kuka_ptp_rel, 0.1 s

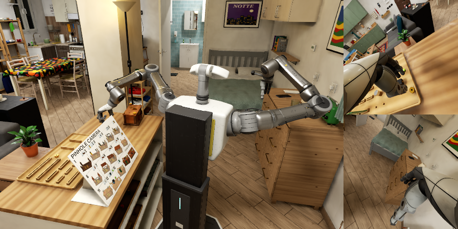R joints 76 71 -31 111 -102 102 -129, 546 -238 327, 0 0 -100, 100 0 0, 104, tips 9 -10 133, 25 112 135, 7 113 135, -11 113 131. L joints 95 63 100 125 -69 -62 -64, -6 662 141, 1 0 -100, 42 -91 0, 30, tips 15 -28 134, 26 -74 136, 7 -74 136, -11 -44 72. Torso joints 696. Base. Camera -930 -368 808, 79 44 -42, 49 -87 0

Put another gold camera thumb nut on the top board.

L: PTP_REL {A1 -1.06, A2 0.80, A3 2.77, A4 0.46, A5 2.56, A6 1.32, A7 -1.25}
L: GRIP(29.6)
